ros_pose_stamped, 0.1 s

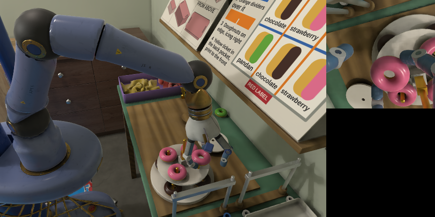R 592 -44 132, 20 -8 -98, -90 37 -21, 67, tips 0 -48 146, 29 21 147, -39 16 148. Base. Camera 515 -483 619, -8 80 -59, 99 10 0
pose: {position: {x: 0.5917, y: -0.0442, z: 0.1317}, orientation: {x: -0.554, y: 0.826, z: -0.090, w: 0.058}}
gripper: {position: 0.0674}
thumb: {thumb_x: 0.0000, thumb_y: -0.0480, thumb_z: 0.1463}
index: {index_x: 0.0287, index_y: 0.0207, index_z: 0.1471}
middle: {middle_x: -0.0387, middle_y: 0.0157, middle_z: 0.1480}
base: {forward: 0.0000, left: 0.0000, turn_left: 0.000}

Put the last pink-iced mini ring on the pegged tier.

pose: {position: {x: 0.5903, y: -0.0446, z: 0.1313}, orientation: {x: -0.553, y: 0.826, z: -0.091, w: 0.060}}
gripper: {position: 0.0523}
thumb: {thumb_x: 0.0000, thumb_y: -0.0473, thumb_z: 0.1462}
index: {index_x: 0.0150, index_y: 0.0176, index_z: 0.1435}
middle: {middle_x: -0.0269, middle_y: 0.0156, middle_z: 0.1464}
